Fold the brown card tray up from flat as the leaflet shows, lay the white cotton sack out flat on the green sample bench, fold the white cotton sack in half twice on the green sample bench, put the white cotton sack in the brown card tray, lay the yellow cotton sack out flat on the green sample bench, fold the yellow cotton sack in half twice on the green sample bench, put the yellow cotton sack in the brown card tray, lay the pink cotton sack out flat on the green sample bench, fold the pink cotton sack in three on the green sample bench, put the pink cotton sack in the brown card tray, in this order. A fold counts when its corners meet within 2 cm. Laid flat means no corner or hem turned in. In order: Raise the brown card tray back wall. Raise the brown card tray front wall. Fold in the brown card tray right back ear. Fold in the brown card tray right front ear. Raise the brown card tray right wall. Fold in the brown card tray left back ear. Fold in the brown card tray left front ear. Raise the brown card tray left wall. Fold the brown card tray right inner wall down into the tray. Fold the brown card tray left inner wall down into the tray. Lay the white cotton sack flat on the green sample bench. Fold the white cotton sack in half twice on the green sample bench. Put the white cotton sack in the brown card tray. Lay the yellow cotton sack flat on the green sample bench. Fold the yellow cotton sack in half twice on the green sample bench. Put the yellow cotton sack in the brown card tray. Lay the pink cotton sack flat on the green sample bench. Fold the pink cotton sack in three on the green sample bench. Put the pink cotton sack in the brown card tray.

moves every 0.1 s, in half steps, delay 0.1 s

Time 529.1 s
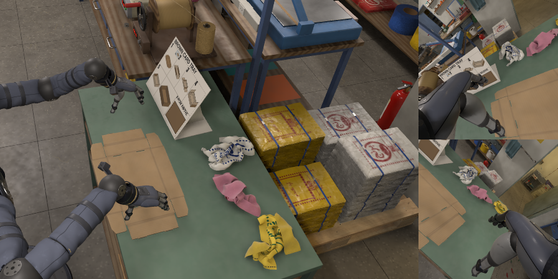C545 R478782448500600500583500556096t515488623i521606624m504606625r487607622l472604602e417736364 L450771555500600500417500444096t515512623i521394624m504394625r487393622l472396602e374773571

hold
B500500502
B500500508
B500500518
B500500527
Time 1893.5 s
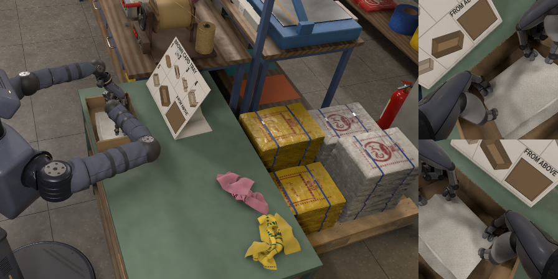C545 R438847593470595503580524555020t515521625i521556625m504557625r490540566l478539560e474780510 L423846629482596480403480487036t515478625i524428626m506428625r490460566l479461560e344786592

R492502497 L492504497
R495502498
hold
hold
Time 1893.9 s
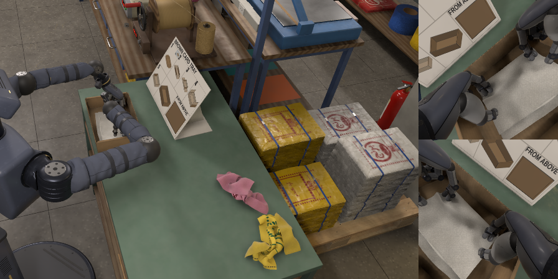C545 R436847593470595503580523555020t515521625i521556625m504557625r490540566l478539560e474781510 L421847629482596480403480487036t515478625i524428626m506428625r490460566l479461560e341787593

R495500498 L495500498
R491498496 L491498496
R491490496 L489490497
R492478497 L492478497e481486507
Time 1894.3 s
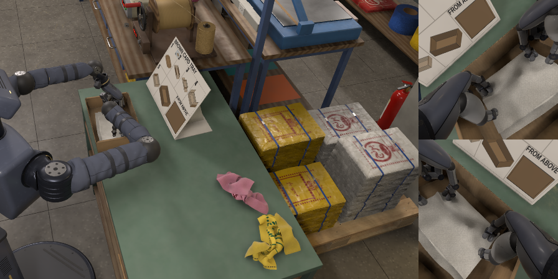C545 R435847592470595503580524555020t515521625i521556625m504557625r490540566l478539560e474781510 L420847628482596480403480487036t515478625i524428626m506428625r490460566l479461560e340787594

R487464488502498495500 L485464501502498495500e462476517
R478452475503498487500 L471454501504498491500e438478523
R463438458504496478500e500456504 L448440504508496485500e400482524
R453436448506494472500e495452512 L437438503511496481500e386488518
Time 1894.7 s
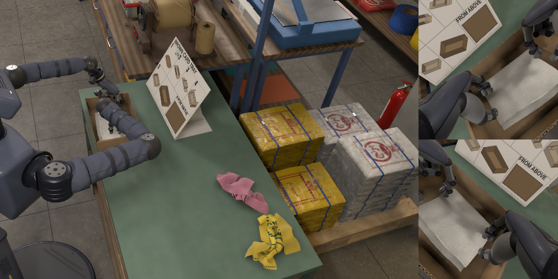C545 R432839588476597504581517556020t515521625i521556625m504557625r490540566l478539560e474777510 L416838628487598482402485486036t515478625i524428626m506428625r490460566l479461560e331784597

R468458463504496482500e494468510 L456458502509496487500
R488486486501498493500 L487486500
hold
hold
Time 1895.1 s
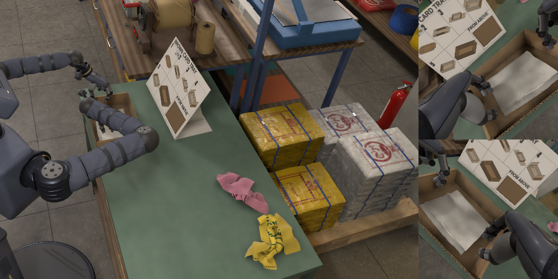C545 R426831582488599506581506558020t515521625i521556625m504557625r490540566l478539560e473770512 L408831629496599487402493483036t515478625i524428626m506428625r490460566l479461560e315782600

hold
hold
R496498500 L495498498
R497498499 L497500499
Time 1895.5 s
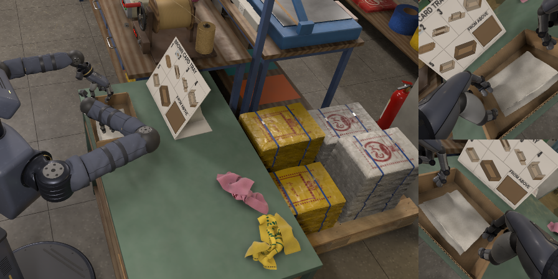C545 R426831582488599506581507558020t515521625i521556625m504557625r490540566l478539560e473770512 L408831629495599487402493483036t515478625i524428626m506428625r490460566l479461560e315782600

L498500501
hold
hold
hold
